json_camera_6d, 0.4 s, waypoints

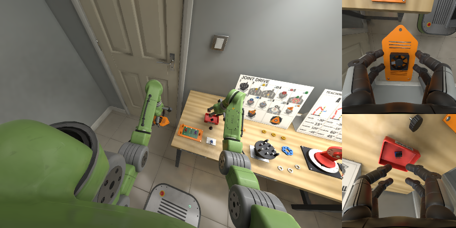R 303 -6 809, -7 28 96, -99 13 -11, 29, tips 19 -22 147, 18 23 147, -18 22 146, -18 -22 147. L -80 35 736, 0 62 79, -31 75 -59, 67, tips 18 42 146, 18 -40 147, -18 -41 146, -18 42 147. Base. Camera 710, 0 -62 -79
{"right": {"position": [0.303, -0.006, 0.809], "rotation": [0.155, 0.950, -0.269, -0.986, 0.131, -0.107], "gripper": 0.029, "thumb": [0.019, -0.022, 0.147], "index": [0.018, 0.023, 0.147], "middle": [-0.018, 0.022, 0.146], "ring": [-0.018, -0.022, 0.147]}, "left": {"position": [-0.080, 0.035, 0.736], "rotation": [0.951, 0.239, -0.193, -0.308, 0.748, -0.588], "gripper": 0.067, "thumb": [0.018, 0.042, 0.146], "index": [0.018, -0.040, 0.147], "middle": [-0.018, -0.041, 0.146], "ring": [-0.018, 0.042, 0.147]}, "base": [0.000, 0.000, 0.000]}

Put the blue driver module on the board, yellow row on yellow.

{"right": {"position": [0.287, 0.040, 0.776], "rotation": [0.523, 0.839, -0.154, -0.818, 0.442, -0.368], "gripper": 0.031, "thumb": [0.019, -0.023, 0.147], "index": [0.018, 0.023, 0.147], "middle": [-0.018, 0.024, 0.146], "ring": [-0.018, -0.024, 0.147]}, "left": {"position": [-0.080, 0.035, 0.735], "rotation": [0.951, 0.240, -0.193, -0.308, 0.748, -0.588], "gripper": 0.052, "thumb": [0.018, 0.028, 0.145], "index": [0.018, -0.020, 0.143], "middle": [-0.018, -0.020, 0.143], "ring": [-0.018, 0.020, 0.143]}, "base": [0.000, 0.000, 0.000]}
